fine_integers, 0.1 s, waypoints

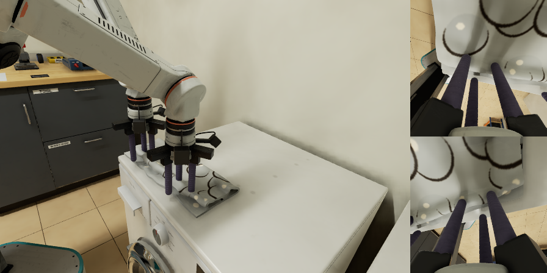R 691 28 39, 0 1 -100, 96 -26 0, 47. L 553 157 38, 0 0 -100, 96 -26 0, 47. Camera 777 -424 406, -6 90 -44, 99 10 6
69067,2849,3873,-24890,-19022,-62,4727,55288,15692,3751,-24937,-19050,-27,4710

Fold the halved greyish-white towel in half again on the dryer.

68968,2872,3103,-24883,-19016,-37,4671,55218,15633,3014,-24965,-19050,9,4808
